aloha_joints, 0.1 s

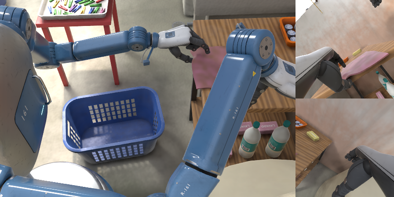R joints 78 12 -56 82 39 -98 51, 863 24 1067, 0 0 -100, 100 0 0, 136, tips 21 -15 175, 30 148 177, 6 149 178, -18 150 173, -40 147 146. L joints -12 33 12 118 21 -27 14, 705 474 821, 70 1 -72, -72 0 -70, 34, tips 21 -28 177, 22 -105 178, 9 -62 106, -14 -57 94, -30 -56 84. Torso joints 293. Camera 538 -541 1830, -4 61 -79, 100 1 -5
[-0.209, 0.581, 0.211, 2.062, 0.374, -0.477, 0.249, 0.25, 0.021, -0.028, 0.177, 0.022, -0.105, 0.178, 0.009, -0.062, 0.106, -0.014, -0.057, 0.094, -0.030, -0.056, 0.084, 1.360, 0.208, -0.972, 1.439, 0.687, -1.713, 0.898, 1.00, 0.021, -0.015, 0.175, 0.030, 0.148, 0.177, 0.006, 0.149, 0.178, -0.018, 0.150, 0.173, -0.040, 0.147, 0.146, 0.293]

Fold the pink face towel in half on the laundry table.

[-0.214, 0.581, 0.212, 2.063, 0.374, -0.473, 0.249, 0.23, 0.022, -0.033, 0.177, 0.022, -0.102, 0.178, 0.009, -0.062, 0.105, -0.014, -0.057, 0.093, -0.030, -0.055, 0.084, 1.360, 0.208, -0.972, 1.439, 0.687, -1.713, 0.898, 1.00, 0.021, -0.015, 0.175, 0.030, 0.148, 0.177, 0.006, 0.149, 0.178, -0.018, 0.150, 0.173, -0.040, 0.147, 0.146, 0.293]
